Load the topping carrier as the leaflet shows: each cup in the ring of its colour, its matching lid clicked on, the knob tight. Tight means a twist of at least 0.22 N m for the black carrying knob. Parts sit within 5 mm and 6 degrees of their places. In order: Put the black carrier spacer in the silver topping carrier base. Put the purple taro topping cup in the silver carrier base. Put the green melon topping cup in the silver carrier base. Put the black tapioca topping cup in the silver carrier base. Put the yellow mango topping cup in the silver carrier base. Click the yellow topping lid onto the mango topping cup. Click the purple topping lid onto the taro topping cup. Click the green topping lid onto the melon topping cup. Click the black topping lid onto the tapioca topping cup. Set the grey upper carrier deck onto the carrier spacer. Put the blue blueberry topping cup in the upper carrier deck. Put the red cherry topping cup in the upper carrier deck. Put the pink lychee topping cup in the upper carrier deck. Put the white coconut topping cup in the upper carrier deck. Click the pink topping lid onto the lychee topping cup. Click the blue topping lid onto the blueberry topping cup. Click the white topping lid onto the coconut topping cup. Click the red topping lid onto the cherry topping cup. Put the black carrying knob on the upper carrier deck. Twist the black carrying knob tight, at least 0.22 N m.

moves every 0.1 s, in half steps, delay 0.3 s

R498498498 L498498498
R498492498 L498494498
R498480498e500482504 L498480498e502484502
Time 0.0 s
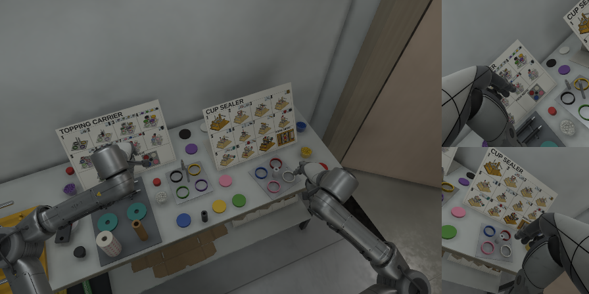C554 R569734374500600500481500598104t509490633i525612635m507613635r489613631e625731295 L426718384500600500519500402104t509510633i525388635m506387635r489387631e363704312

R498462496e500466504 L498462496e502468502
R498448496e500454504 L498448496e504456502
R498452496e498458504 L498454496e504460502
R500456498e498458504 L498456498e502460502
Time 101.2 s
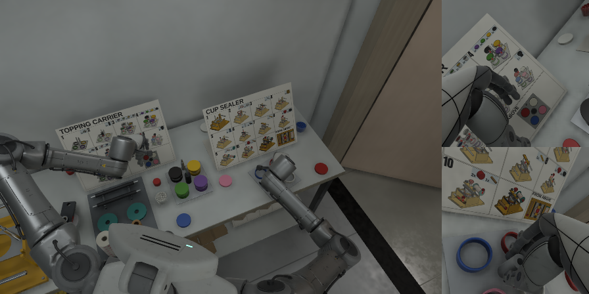C554 R558791426500600500523500597016t515530634i526561636m507563635r489544564e594753323 L418763427499600500503500400066t512490634i526409636m507408635r489457571e349672363

R482446498500496500500t501511497r500502499
R460426496500488500500t501511498m500495498
R440418493500480500500t501513497m500494497
R425422490500470500500t501514496i498492497
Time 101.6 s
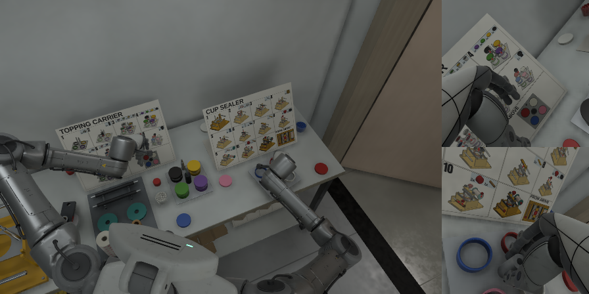C554 R558787425500600500523500597016t515530634i526561636m507563635r489545561e594752323 L418763427499600500503500400066t512490634i526409636m507408635r489457571e349672363

R417430489498462500500t501515496m499493497
R415438489498460500500t501515496e489466541
R413444490500460502500t501515496e485468541
R410450492500460502500t501515496m500494497
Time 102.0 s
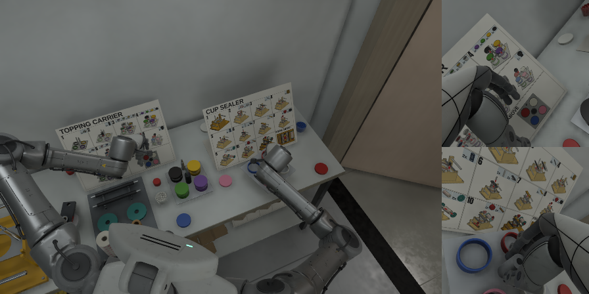C554 R547772425500600501510499600016t515530634i526561636m507563635r489547560e594746329 L418763427499600500503500400066t512490634i526409636m507408635r489457571e349672363

R404454491500458502500t501515496
R400458491500458502500t501515496
R401462489500460500500t501515496
R403464489500460500500t501515496
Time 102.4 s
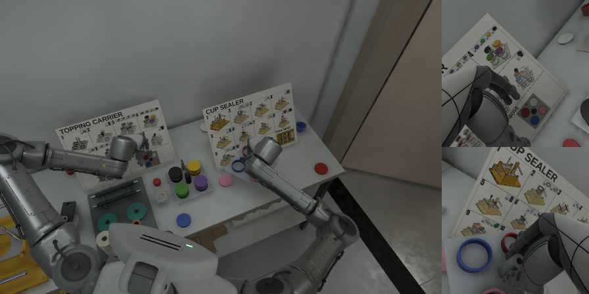C554 R528761423500600500481500598015t515530634i526561636m506562635r489547560e591740337 L418763427499600500503500400066t512490634i526409636m507408635r489457571e349672363

R407468490500460502500t501515496
R407474490500460502500t501515496
R405480490500460502500t501515496
R399482487500460502500t501515496
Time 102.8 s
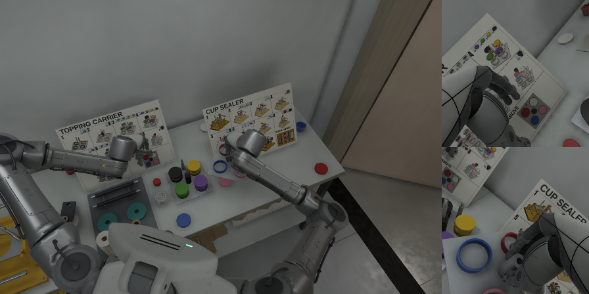C554 R508753421501600500453500588015t515530634i526561636m507562635r489547560e583735347 L418763427499600500503500400066t512490634i526409636m507408635r489457571e349672363

R399488489500460502500t501515496
R399496489500460500500t501515496
R409504490500462500500t501514496
R420508491502468502500t501514496
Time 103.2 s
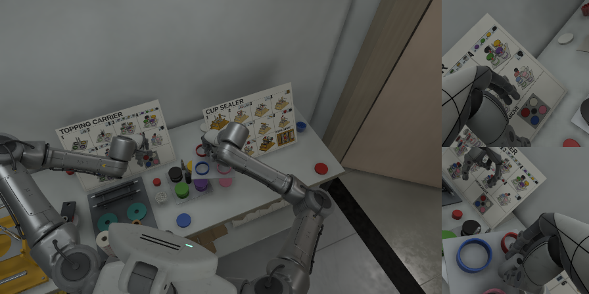C554 R487749419500600500430501571015t515530634i526561636m507562635r489547560e572732356 L418763427499600500503500400066t512490634i526409636m507408635r489457571e349672363

R443510492502476502500t501515496
R465510492500484502500t501515496
R482504496500492502500t501514496
R494500497t501514496
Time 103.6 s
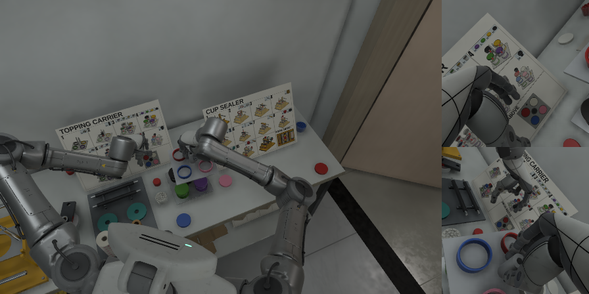C554 R467750418501600500413501549015t515530634i526561636m507563635r489547560e559729363 L418763427499600500503500400066t512490634i526409636m507408635r489457571e349672363

Rt501514496
R502498496t501514496
Rt501514496i498491497
Rt501514496
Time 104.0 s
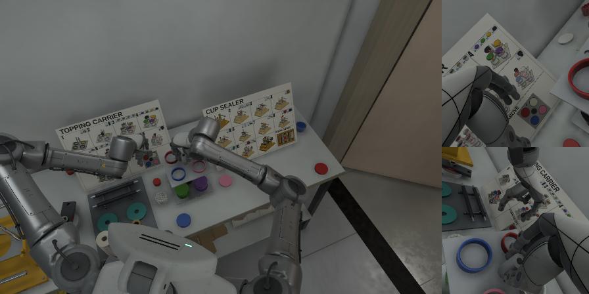C554 R462752417500600500409500542015t515530634i526561636m507562635r489547560e555730364 L418763427499600500503500400066t512490634i526409636m507408635r489457571e349671363

Rt501515496
R504496496t501515496
Rt501515496m499495498
Rt501515497
R502496498500498500500t500514497
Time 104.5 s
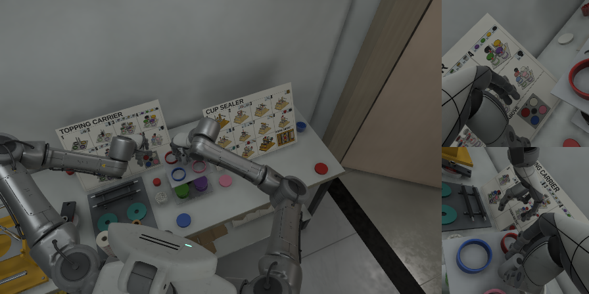C554 R462752417500600500410500543015t515530634i526560636m507562635r489547560e555730364 L418763427500600500503500400066t512490634i526409636m507408635r489457571e349672363

Rt500514497
Rt500514496
R502502498500500504500t500514496
R502506498499500508500t500514496
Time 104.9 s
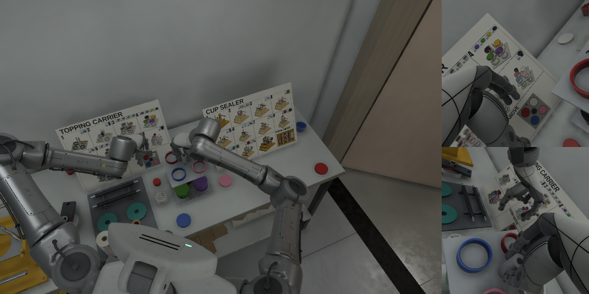C554 R462752417500600500409500542015t515530634i526561636m506563635r489547560e556730364 L418763427500600500503500400066t512490634i526409636m507408635r489457571e349672363

R502508498499500508500t500514496
R502506498t500514496
R502506496t500514496
R502506496t500514496
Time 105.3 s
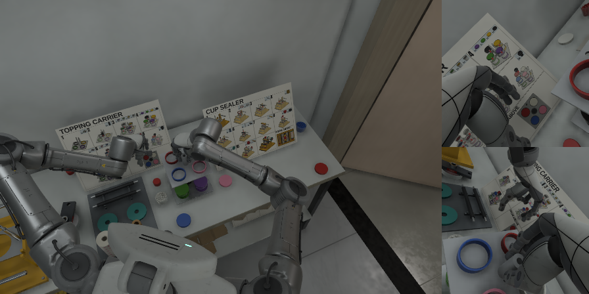C554 R462753417498600499409498542015t515530634i526561636m506563635r489547560e556731363 L418763427500600500503500400066t512490634i526409636m507408635r489457571e349672363

R502506496t500514496
R502506498t500514496
R502504498t500514496
Rt500514496
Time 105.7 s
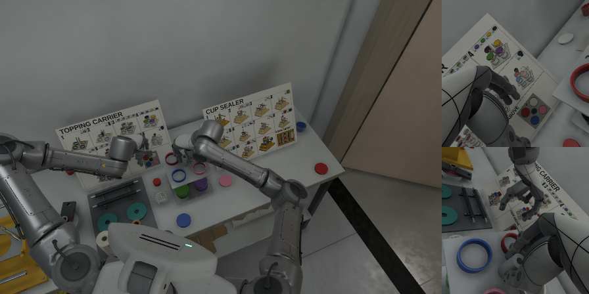C554 R462755417496600499409497542015t515530634i526561636m506563635r489547560e557733362 L418763427500600500503500400066t512490634i526409636m507408635r489457571e349672363

Rt500514496
Rt500514496
Rt500514496
R500504498t500514496
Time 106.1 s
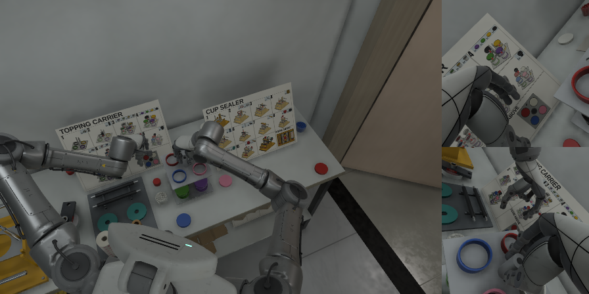C554 R462756417496600499409497542015t515530634i526561636m506563635r489547560e557734362 L418763427500600500503500400066t512490634i526409636m507408635r489457571e349672363

R500514498t500514496
R500532496t499514496
R502548496t499514496
R502556496t499514496
R502552496t499514496
